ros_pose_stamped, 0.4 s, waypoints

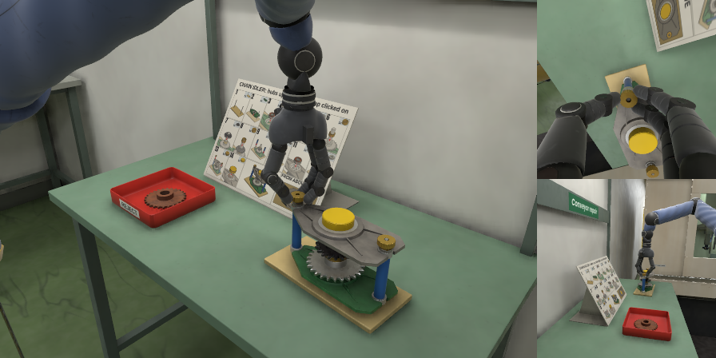R 296 -715 157, 0 0 -100, 45 -89 0, 17, tips 0 -20 176, 15 20 178, -15 19 177. Base. Camera -477 -731 562, 90 8 -44, 9 -100 0
pose: {position: {x: 0.2957, y: -0.7146, z: 0.1568}, orientation: {x: -0.973, y: -0.232, z: -0.001, w: 0.000}}
gripper: {position: 0.0174}
thumb: {thumb_x: 0.0000, thumb_y: -0.0203, thumb_z: 0.1757}
index: {index_x: 0.0152, index_y: 0.0200, index_z: 0.1776}
middle: {middle_x: -0.0152, middle_y: 0.0193, middle_z: 0.1774}
base: {forward: 0.0000, left: 0.0000, turn_left: 0.000}

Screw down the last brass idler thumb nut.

pose: {position: {x: 0.2952, y: -0.7165, z: 0.1574}, orientation: {x: -0.927, y: -0.375, z: 0.000, w: 0.001}}
gripper: {position: 0.0202}
thumb: {thumb_x: 0.0000, thumb_y: -0.0215, thumb_z: 0.1757}
index: {index_x: 0.0152, index_y: 0.0220, index_z: 0.1777}
middle: {middle_x: -0.0152, middle_y: 0.0211, middle_z: 0.1771}
